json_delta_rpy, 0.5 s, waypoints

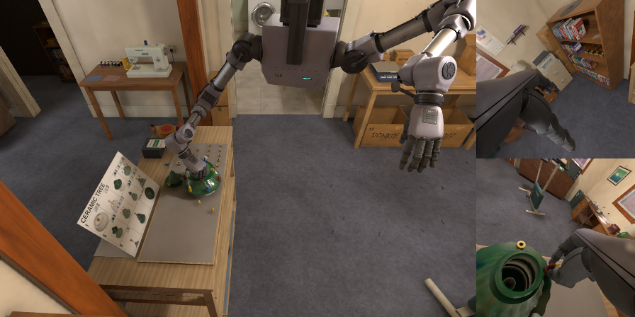R 369 -363 1024, 0 0 -100, 18 98 0, 0, tips 15 35 124, 21 56 125, 5 45 63, -12 43 56, -28 40 50. L 488 386 1466, 0 0 -100, -100 0 0, 96, tips 15 12 123, 26 -105 124, 5 -106 125, -16 -106 122, -40 -102 103. Base. Camera 1178 137 1996, -69 -25 -68, -32 95 -4

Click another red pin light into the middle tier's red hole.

{"right": {"position": {"x": -2.4, "y": -1.1, "z": -7.8}, "rotation": {"roll": -0.1, "pitch": 0.1, "yaw": 0.0}, "thumb": {"thumb_x": 3.0, "thumb_y": 13.0, "thumb_z": -4.4}, "index": {"index_x": -1.0, "index_y": -13.2, "index_z": -5.0}, "middle": {"middle_x": 0.0, "middle_y": 0.1, "middle_z": 0.0}, "ring": {"ring_x": 0.2, "ring_y": -0.4, "ring_z": 0.2}, "little": {"little_x": 0.2, "little_y": 0.1, "little_z": -0.1}}, "left": {"position": {"x": -0.2, "y": 0.1, "z": 0.1}}}
